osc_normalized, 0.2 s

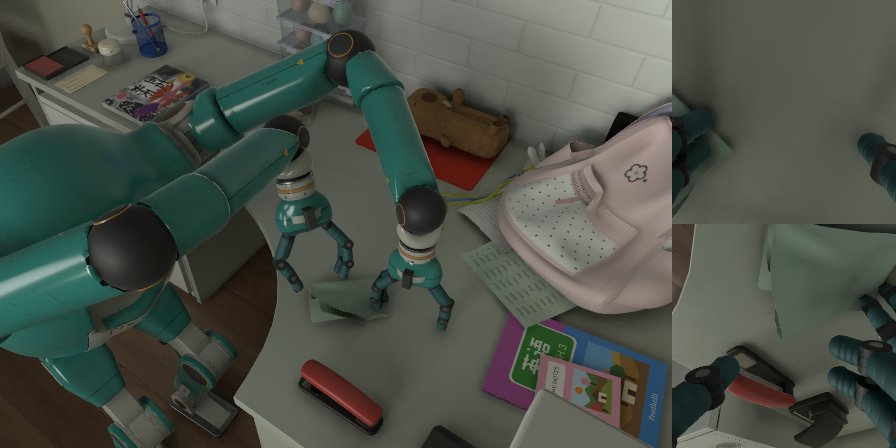R 409 178 115, 39 -21 -90, 53 84 4, 59, tips 0 -38 146, 12 37 146, -12 37 147. L 543 264 21, 6 -6 -100, 99 13 5, 98, tips 0 58 146, 12 -55 147, -12 -57 147. Camera 754 -259 829, -40 56 -73, 82 57 -1

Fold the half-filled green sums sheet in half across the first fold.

[0.140, -0.232, 0.024, 0.009, 0.082, 0.246, 0.05, 0.000, 0.000, 0.000, 0.000, 0.000, 0.000, 0.000, 0.000, 0.000, 0.000, 0.000, 0.000, 0.000, 0.000, 0.000, -0.58, 0.000, 0.000, 0.000, 0.000, -0.011, -0.003, 0.000, 0.000, 0.000]
